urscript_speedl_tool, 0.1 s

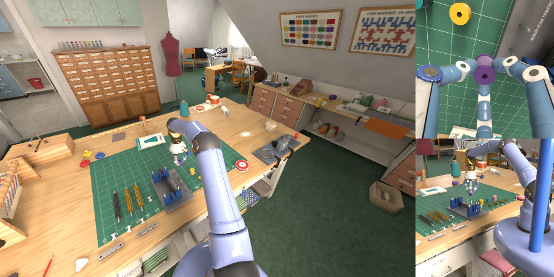R -167 649 651, 0 100 0, -94 0 -33, 22, tips 0 -19 145, 17 9 146, -17 9 147. Camera 750, 0 60 80, 100 0 0

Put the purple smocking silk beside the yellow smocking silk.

speedl(in_tool([-0.073, -0.120, 0.058, 0.00, 0.00, 0.00]), a=5)
rq_move(242)
set_thumb([0.000, 0.000, 0.000])
set_index([0.000, 0.000, 0.000])
set_middle([0.000, 0.000, 0.000])
